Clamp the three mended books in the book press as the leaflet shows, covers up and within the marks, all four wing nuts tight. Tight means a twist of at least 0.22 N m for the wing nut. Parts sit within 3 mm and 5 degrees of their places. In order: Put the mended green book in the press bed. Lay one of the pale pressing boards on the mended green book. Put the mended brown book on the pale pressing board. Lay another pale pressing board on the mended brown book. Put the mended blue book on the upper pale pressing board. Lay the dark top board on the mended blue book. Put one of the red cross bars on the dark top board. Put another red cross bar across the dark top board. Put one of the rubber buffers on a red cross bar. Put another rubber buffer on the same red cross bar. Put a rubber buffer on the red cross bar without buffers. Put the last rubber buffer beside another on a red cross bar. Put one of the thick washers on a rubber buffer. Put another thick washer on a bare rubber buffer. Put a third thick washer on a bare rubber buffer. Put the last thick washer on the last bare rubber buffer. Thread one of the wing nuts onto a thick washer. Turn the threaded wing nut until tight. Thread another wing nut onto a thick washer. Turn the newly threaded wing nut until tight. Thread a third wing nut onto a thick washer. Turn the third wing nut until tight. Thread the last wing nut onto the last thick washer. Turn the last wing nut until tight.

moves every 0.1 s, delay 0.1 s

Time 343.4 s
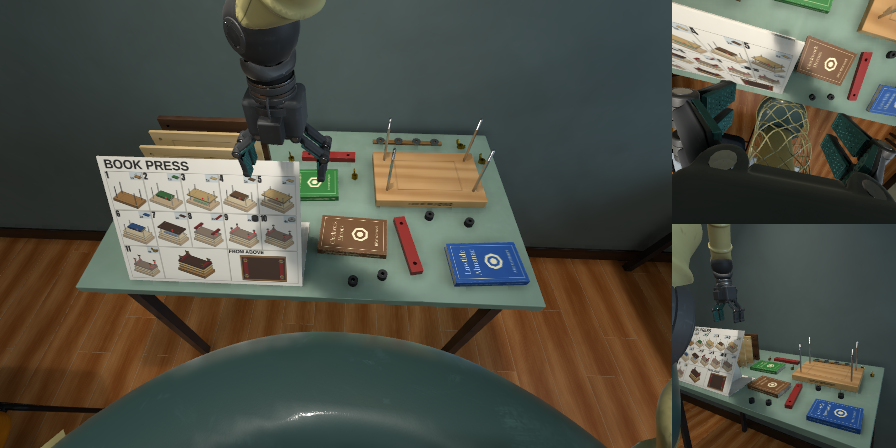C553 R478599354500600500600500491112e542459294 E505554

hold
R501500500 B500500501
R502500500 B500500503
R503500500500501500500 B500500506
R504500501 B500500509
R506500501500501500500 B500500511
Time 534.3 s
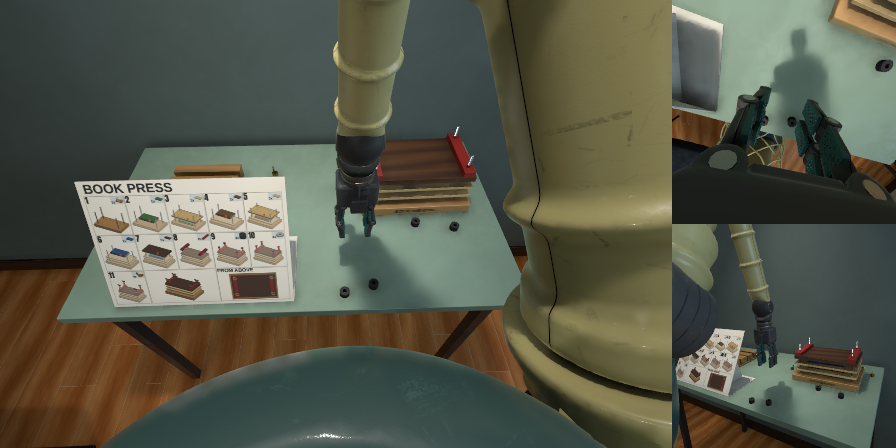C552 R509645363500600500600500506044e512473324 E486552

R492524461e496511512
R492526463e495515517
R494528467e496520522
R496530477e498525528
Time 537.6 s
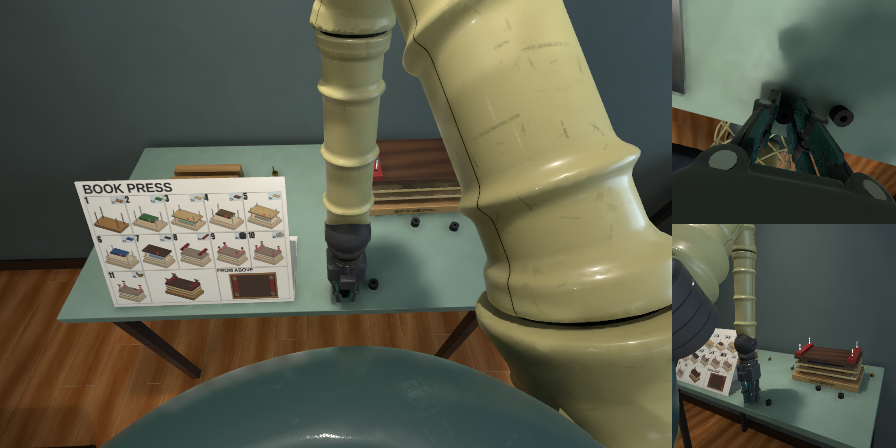C552 R505675341500600500600500506020e508498348 E486552

hold
hold
hold
R500489500
R501477501
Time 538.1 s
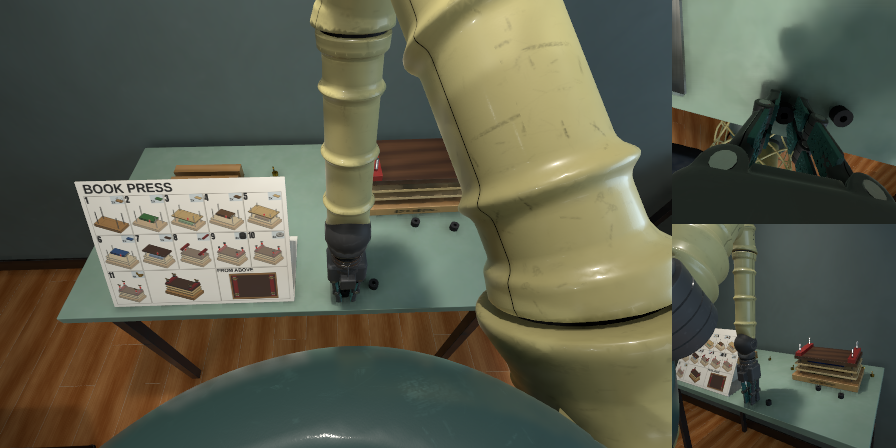C552 R505675341500600500600500506020e508498348 E486552

R503467508
R504463517
R505465527
R506470532
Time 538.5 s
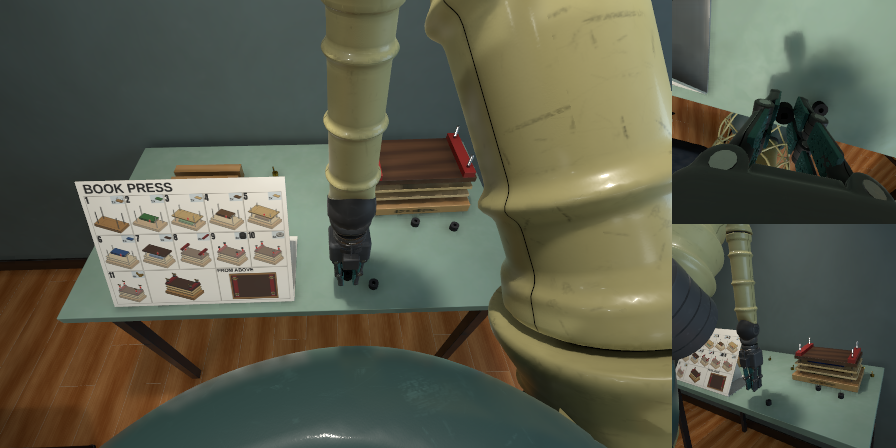C551 R506660347500600500600500506020e510485337 E486552

R504473535
R503474536
R503473536
R504473536
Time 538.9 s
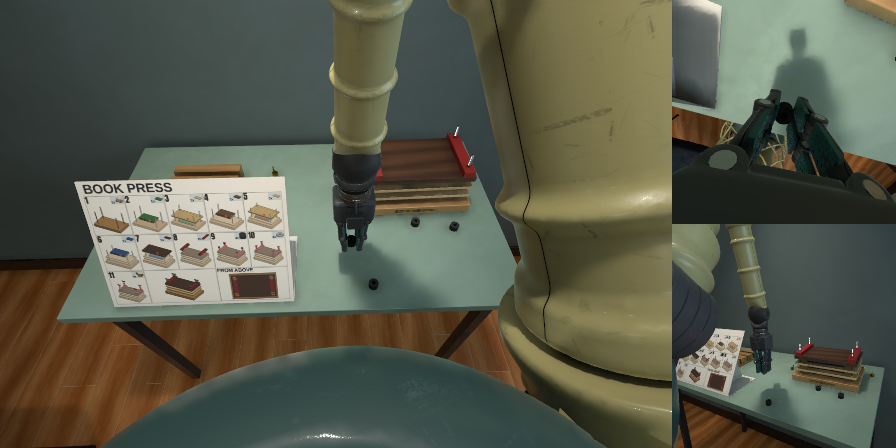C552 R508648362500600500600500506020e512476328 E486552

R507471535
R508470535
R508471535
R507473535
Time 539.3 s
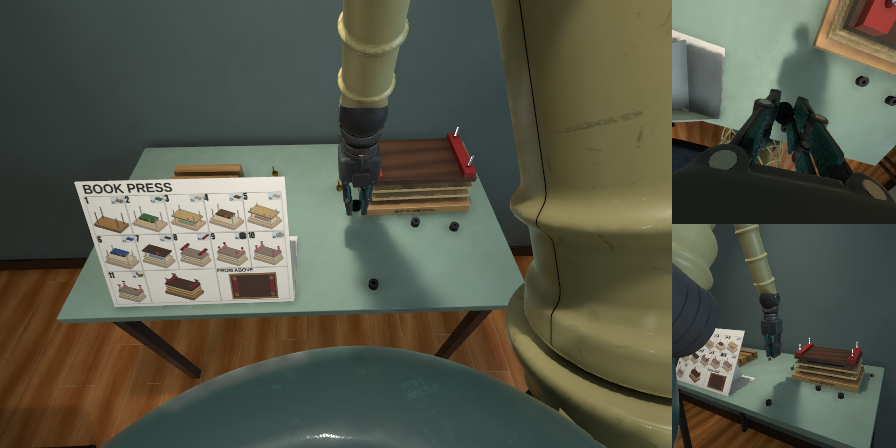C552 R511635378500600500600500506020e513471322 E486552

R506477537
R507480540
R508484541
R509487542
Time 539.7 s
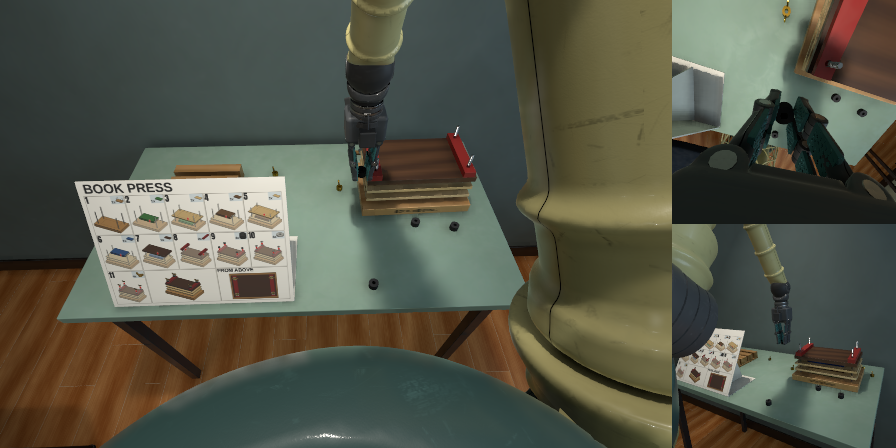C552 R515625395500600500600500506020e516470322 E486552

R509491543
R507495543
R508499544
R510502543
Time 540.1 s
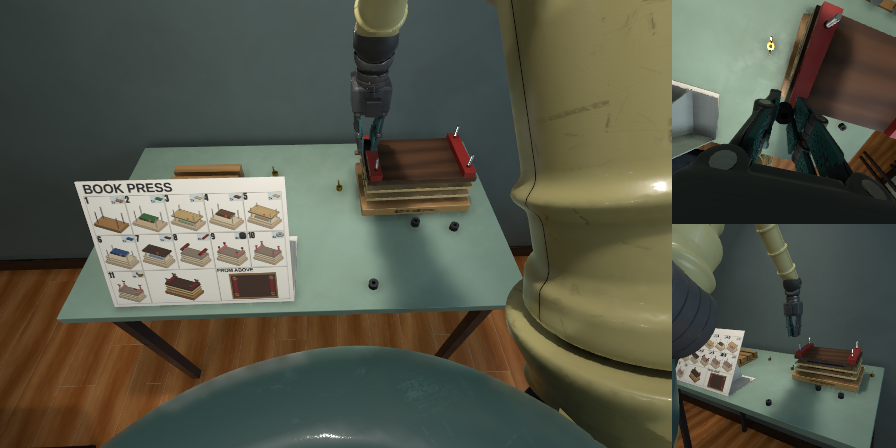C552 R518621414500600499600500506020e519475330 E486552

R509504544
R508505544e502523526
R507508539e502523524
R506510532
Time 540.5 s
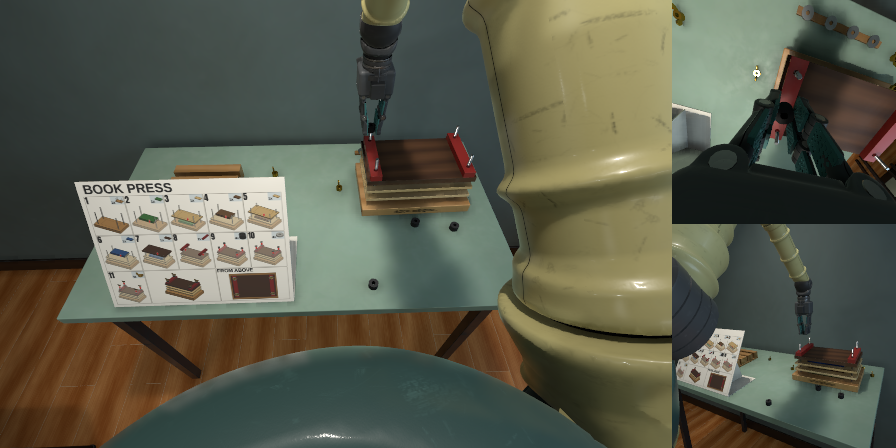C552 R522624433500600499600500506020e521485342 E486552

R505512521
R504511512
R501507505
hold
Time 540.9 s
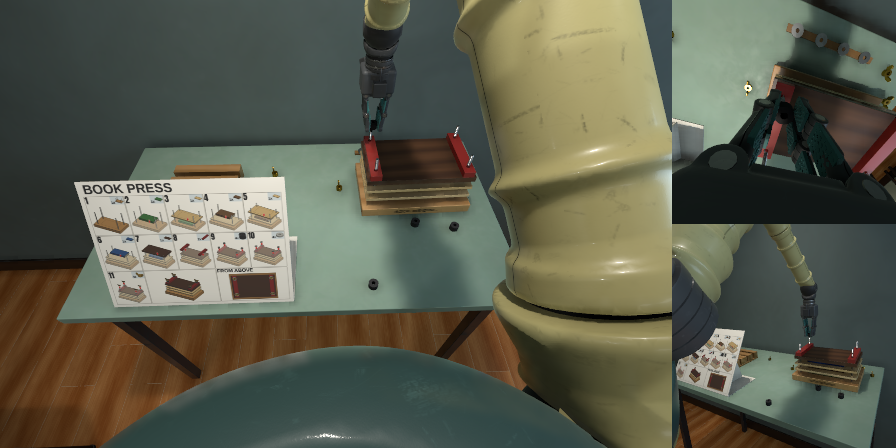C552 R524629442500600500600500506020e523493349 E486552

hold
hold
hold
R499500499
R497501498
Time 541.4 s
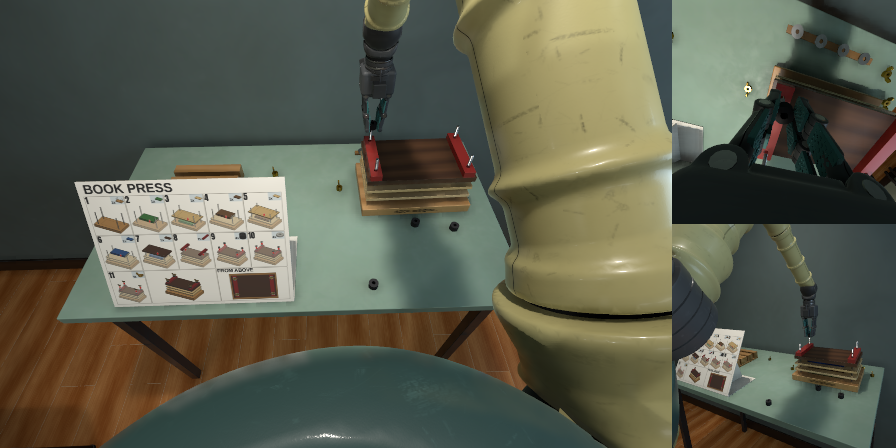C552 R524629442500600500600500506020e523493350 E486552

hold
hold
hold
R500500501
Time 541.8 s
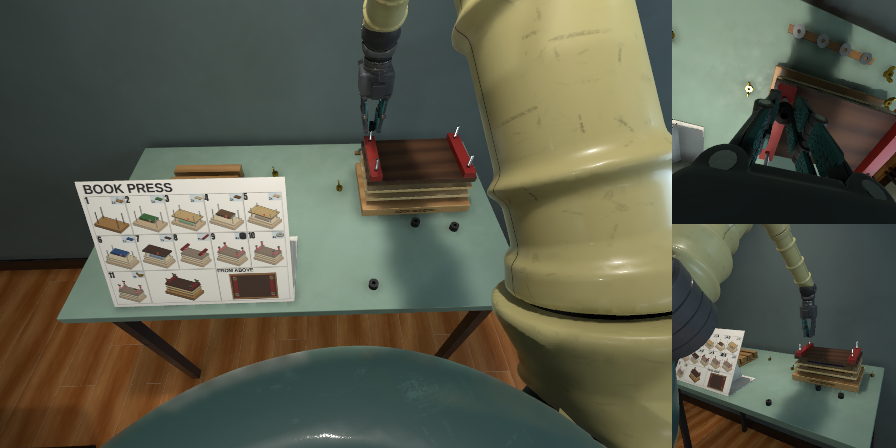C552 R523629441500600500600500506020e523493350 E486552

R500500501
R500502501
R499503500
R499504499
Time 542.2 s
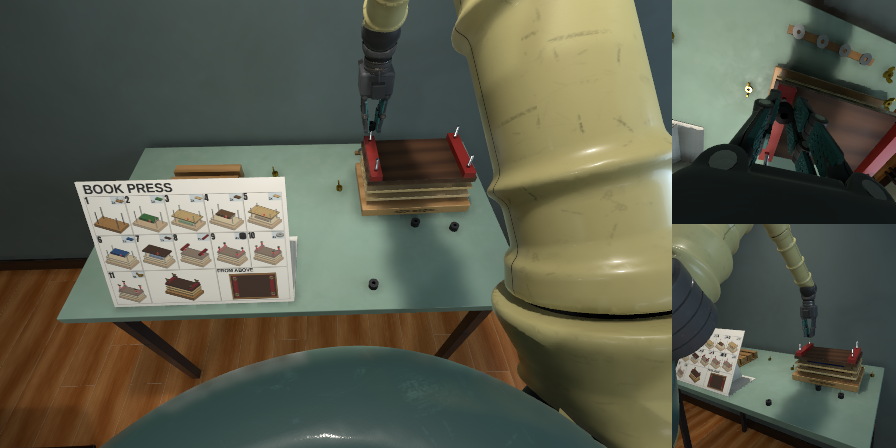C552 R524629442500600500600500506020e523494350 E486552

R499504499
hold
R499501500
hold
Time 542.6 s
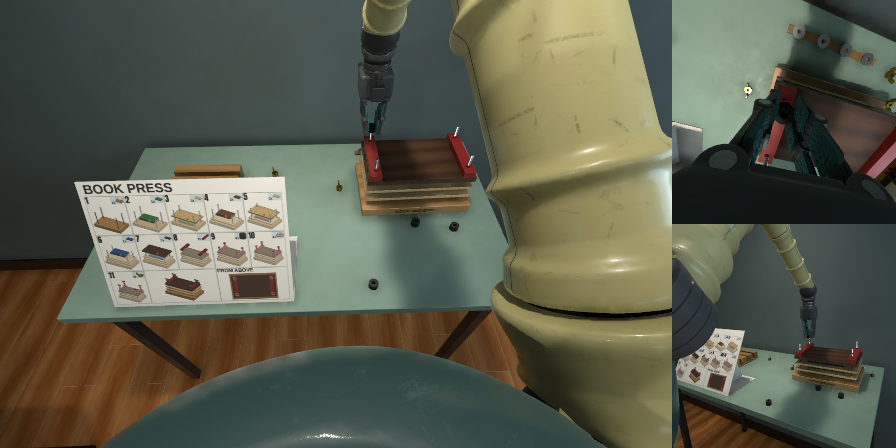C552 R523631442500600500600500506020e522494351 E486552

hold
R499504499
R499508498
R499510498
R498509498
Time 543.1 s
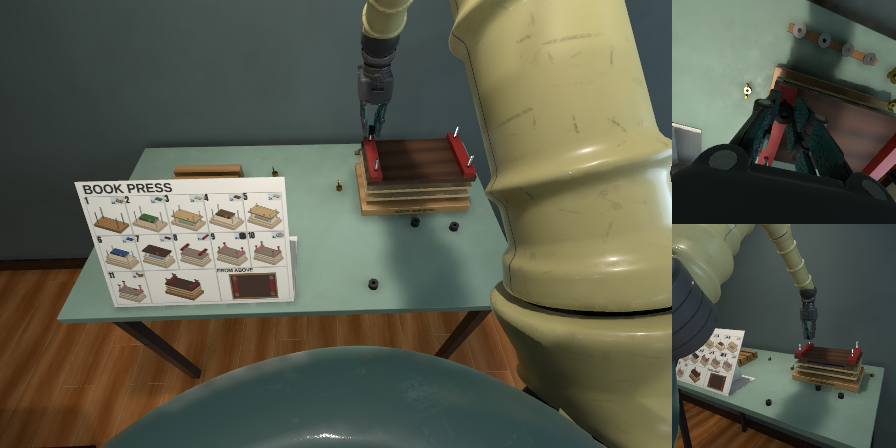C552 R523633442500600500600500506020e522495351 E486552

R498509498
R499510498
R499510498
R499509499
